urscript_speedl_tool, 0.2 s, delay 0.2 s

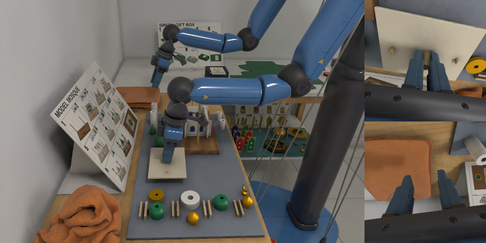R -112 446 1096, -33 94 -7, 21 0 -98, 40. L -36 505 648, -17 98 0, 4 0 -100, 13. Base. Camera 574, 1 51 86, 100 -2 0

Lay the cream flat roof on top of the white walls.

speedl(in_tool([0.000, 0.000, 0.000, 0.00, 0.00, 0.00]), a=5) # right
rq_move(147) # right
speedl(in_tool([-0.057, -0.063, -0.160, 0.01, -0.07, 0.00]), a=5) # left
rq_move(255) # left
set_base([0.000, 0.000, 0.00])
